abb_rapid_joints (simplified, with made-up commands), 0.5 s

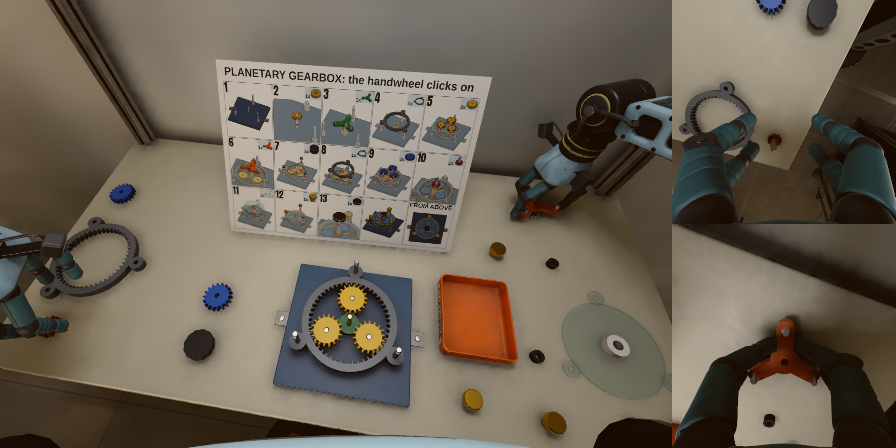R joints 90 60 -107 76 -86 73 -84, 522 -409 27, 0 1 -100, 15 -99 -1, 16, tips 19 -14 132, 19 17 132, -19 49 131, -19 -50 131. L joints 106 107 -101 139 -89 96 -137, 291 366 135, 0 0 -100, -99 -17 0, 57, tips 18 36 131, 19 -37 131, -19 -36 131, -19 36 131. Torso joints 702. Base. Head -1 56. Camera 124 -2 541, 56 -1 -83, -2 -100 0
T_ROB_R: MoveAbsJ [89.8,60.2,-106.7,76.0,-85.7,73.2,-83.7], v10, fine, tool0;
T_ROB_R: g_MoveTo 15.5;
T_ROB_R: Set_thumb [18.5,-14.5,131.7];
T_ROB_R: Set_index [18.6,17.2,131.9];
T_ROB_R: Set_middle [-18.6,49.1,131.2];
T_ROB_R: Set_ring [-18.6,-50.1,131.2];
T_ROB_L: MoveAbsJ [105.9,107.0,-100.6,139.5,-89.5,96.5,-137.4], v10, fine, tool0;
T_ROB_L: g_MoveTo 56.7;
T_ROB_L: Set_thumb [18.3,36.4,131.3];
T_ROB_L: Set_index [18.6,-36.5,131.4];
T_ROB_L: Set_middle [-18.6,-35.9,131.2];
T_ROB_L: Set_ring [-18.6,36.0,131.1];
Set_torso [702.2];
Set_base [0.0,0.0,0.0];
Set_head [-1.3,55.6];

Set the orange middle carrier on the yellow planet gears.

T_ROB_R: MoveAbsJ [91.7,61.6,-106.2,78.6,-86.0,75.3,-83.0], v30, fine, tool0;
T_ROB_R: g_MoveTo 0.5;
T_ROB_R: Set_thumb [18.5,-4.1,126.7];
T_ROB_R: Set_index [18.6,0.0,123.9];
T_ROB_R: Set_middle [-18.6,29.9,131.2];
T_ROB_R: Set_ring [-18.6,-30.8,131.2];
T_ROB_L: MoveAbsJ [105.9,107.1,-100.5,139.5,-89.5,96.5,-137.4], v10, fine, tool0;
T_ROB_L: g_MoveTo 56.4;
T_ROB_L: Set_thumb [18.3,36.3,131.3];
T_ROB_L: Set_index [18.6,-36.2,131.4];
T_ROB_L: Set_middle [-18.6,-35.4,131.6];
T_ROB_L: Set_ring [-18.6,35.5,131.6];
Set_base [0.0,0.1,0.0];
